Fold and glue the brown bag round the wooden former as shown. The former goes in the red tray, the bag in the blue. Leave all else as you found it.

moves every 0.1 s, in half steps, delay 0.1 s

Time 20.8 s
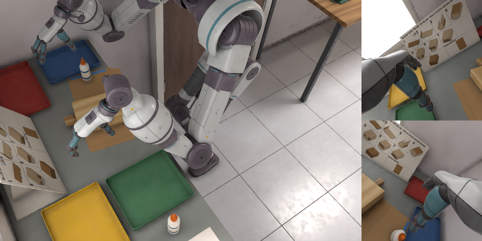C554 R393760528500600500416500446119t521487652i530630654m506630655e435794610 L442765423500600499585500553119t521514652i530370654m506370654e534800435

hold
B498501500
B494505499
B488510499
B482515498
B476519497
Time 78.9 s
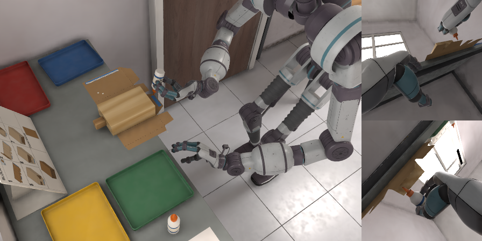C554 R499792519412461528479478405036t522531653i530587654m506587654e589804636 L523841455406534505534594498101t522503653i530382655m506381654e690818454

hold
hold
R497508501
R494518504
R495520502
R500518500
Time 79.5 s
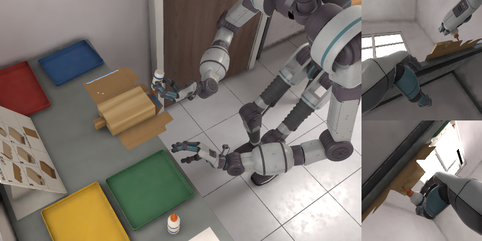C554 R498794519412461528479478405036t522531653i530587654m506587654e589804636 L523841455406534505534594498101t522503653i530382655m506381654e690818454

R508510488
R516504477
R519500469
R520500472
R520498472
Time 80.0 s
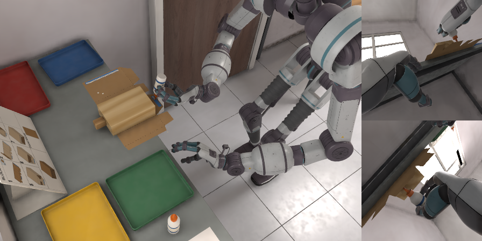C554 R501796514412461528479478405036t522531653i530587654m506587654e591807631 L523841455406534505534594498101t522503653i530382655m506381654e690818454

R520498472
R519500469
R519496471
R513476482
R507456495496498498500
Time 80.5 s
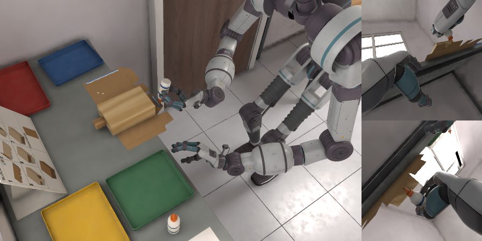C554 R506795507412461528479478405036t522531653i530587654m506587654e593810626 L523841455406534505534594498101t522503653i530382655m506381654e690818454

R499448506480494486500
R492454512462492473500
R475460515450492466500
R457466519448494466500e499506488
R442468523448494466500
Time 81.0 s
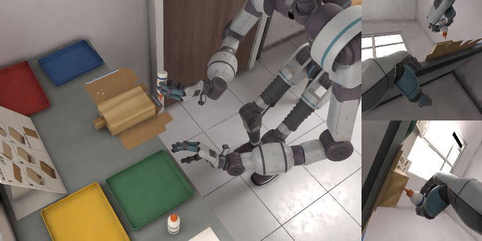C554 R501784510405491531477453415036t522531653i530587654m506587654e596811624 L523841455406534505534594498101t522503653i530382655m506381654e690818454

R432472525448496466500
R425476526447498467500
R422478528446500469500e480504477
R418480531446500469500e475502479
R417482533445502471500e476502477
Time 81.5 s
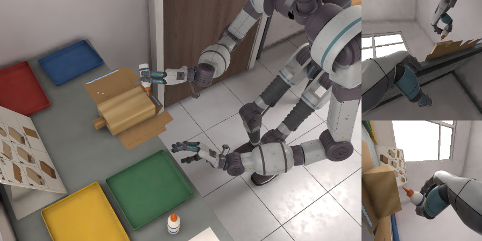C554 R484780516407528525463429440036t522531653i530587654m506587654e593813620 L523841455406534505534594498101t522503653i530382655m506381654e690818454

R416486535445502471500e477504475
R417486537444504473500e474502476
R418490540444504473500
R419492543443506475500
R418496544445506475500
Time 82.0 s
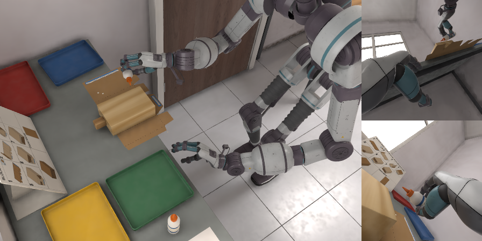C554 R464778525419558505443421480036t522531653i530587654m506587654e586813615 L523841455406534505534594498101t522503653i530382655m506381654e690818454

R420498545444506477500e477500480
R421502548443506479500
R421506548442506478500
R423510549441506480500
R423514549443506481500e482498482
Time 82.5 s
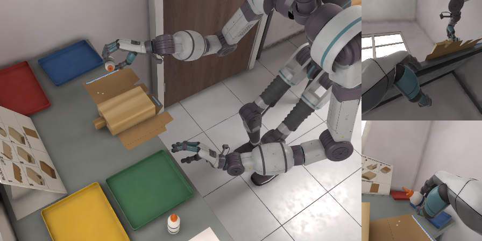C554 R442779536432568471426437525036t522531653i530587654m506587654e580813608 L523841455406534505534594498101t522503653i530382655m506381654e690818454

R424518550442504483500e483498485
R427520549441504484500e484498483
R436526544441504484500e489502481
R440528540444504488500e491502482
R450532533445504489500e495504482
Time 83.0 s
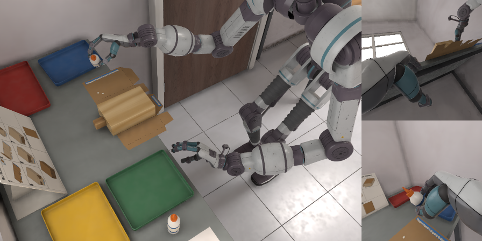C554 R426783546440556443421466550036t522531653i530587654m506587654e576813605 L523841455406534505534594498101t522503653i530382655m506381654e690818454

R459534529445502489500
R472536522446502491500
R481536515450502493500
R493524505469500496500
hold
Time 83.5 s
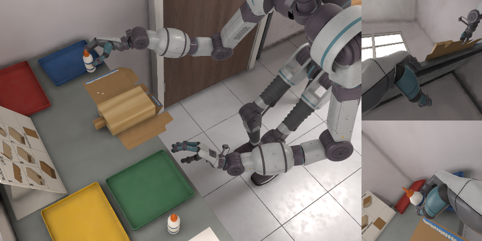C554 R418791551443528423420499559036t521531653i530587654m506587654e576814602 L523841455406534505534594498101t522503653i530382655m506381654e691818454

R500500500
hold
R500502500500502500500
R502510501496502503500
R505522503496500505500
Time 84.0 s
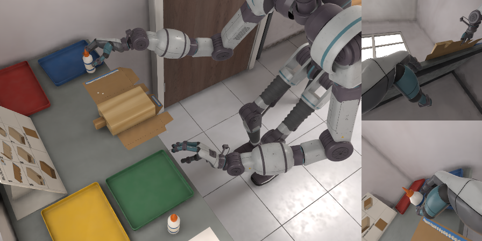C554 R418791551442527423420500560036t521531653i530587654m506587654e577814601 L523841455406534505534594498101t522503653i530382655m506381654e690818454

R505530503496500505500
R501528503
R500526500
R500520500t502511498i500491498m499497499
Rt501504500i500497500m500499500
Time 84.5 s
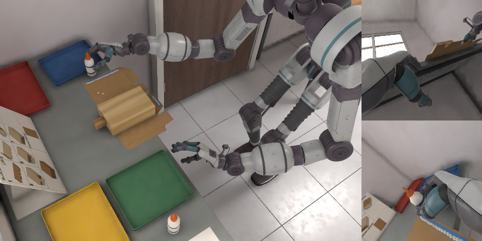C554 R418798551442524422420499560036t521531653i530587654m506587654e580815601 L523841455406534505534594498101t522503653i530382655m506381654e690818454

Rt500499500i500501500m500501500
R500500500
Ri500501500m500501500
Rt500499500i500501500m500501500
Rt500497500i500503500m500503500
Rt500492500i500507500m500507500
Rt500489500i500510500m500510500
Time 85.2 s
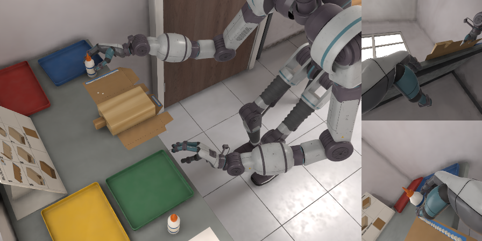C554 R418799551442524422420499560045t521526653i530592655m506591654e580815601 L523841455406534505534594498101t522503653i530382655m506381654e690818454

Rt500488500i500511500m500511500
Ri500507500
Ri500503500
hold
hold
hold
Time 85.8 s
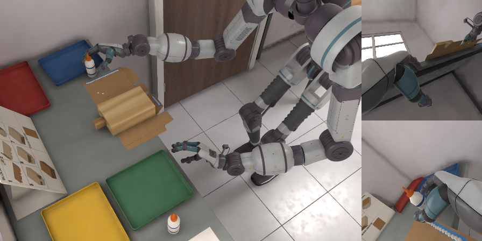C554 R418799551442524422420499560067t521514653i530602655m506602654e580815601 L523841455406534505534594498101t522503653i530382655m506381654e690818454

hold
R512496517t500497500i500503500m500503500
R526490537t500495500i500505500m500505500
R541478558t500495500
R551468565502496501500
R559466549509480504500e531462629
